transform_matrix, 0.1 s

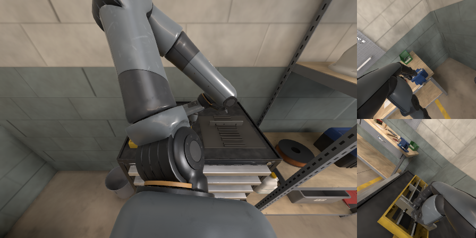R 66 -480 68, 13 1 -99, 98 14 13, 0, tips 16 40 123, 24 55 125, 6 54 124, -14 42 57. L 498 -42 337, 0 0 -100, -100 0 0, 96, tips 17 13 122, 29 -106 123, 6 -107 125, -18 -107 121. Head -85 39. Camera 58 -86 437, 7 -77 -63, -100 -9 0
right matrix: -0.136 0.982 0.129 0.066 0.991 0.136 0.010 -0.480 -0.008 0.129 -0.992 0.068; gripper: 0.000; thumb: 0.016 0.040 0.123; index: 0.024 0.055 0.125; middle: 0.006 0.054 0.124; ring: -0.014 0.042 0.057
left matrix: 0.000 -1.000 0.000 0.498 -1.000 0.000 0.000 -0.042 0.000 0.000 -1.000 0.337; gripper: 0.096; thumb: 0.017 0.013 0.122; index: 0.029 -0.106 0.123; middle: 0.006 -0.107 0.125; ring: -0.018 -0.107 0.121
head: -1.481 0.679

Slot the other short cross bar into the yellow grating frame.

right matrix: -0.137 0.983 0.125 0.066 0.991 0.137 0.005 -0.480 -0.012 0.125 -0.992 0.069; thumb: 0.022 0.073 0.104; index: 0.022 0.035 0.115; middle: 0.006 0.038 0.115; ring: -0.013 0.042 0.057
left matrix: 0.002 -1.000 0.000 0.498 -1.000 -0.002 0.000 -0.041 0.000 0.000 -1.000 0.337
